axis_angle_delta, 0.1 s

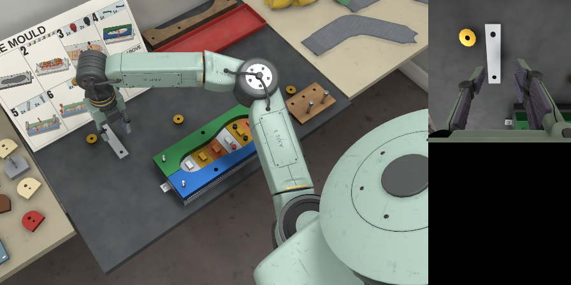R 771 159 70, -1 0 -100, 0 -100 0, 48. Base. Camera 143 312 1038, 39 -31 -87, -60 -80 2

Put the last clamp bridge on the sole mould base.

position: 0.7 1.1 -1.5; rotation: 0.41 -0.91 0.01 0.6
base: 0.0 0.0 0.0
